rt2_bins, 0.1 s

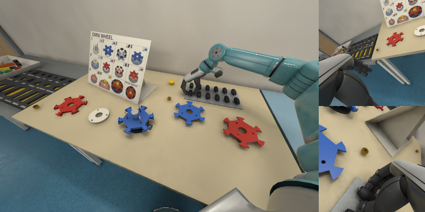R 578 -374 23, -8 -11 -99, 63 77 -14, 24, tips 15 27 124, 24 66 125, 6 67 126. L 331 437 268, 0 0 -100, -100 0 0, 96, tips 15 12 123, 21 -106 124, 4 -106 125. Base. Head -23 44. Camera 202 -31 383, 66 -27 -70, -38 -92 0

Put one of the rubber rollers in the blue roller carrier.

0 128 128 128 128 128 128 210 128 129 128 128 130 128 128 126 128 128 128 128 128 128 128 0 128 128 128 128 128 128 128 128 128 128 128 128 128 128
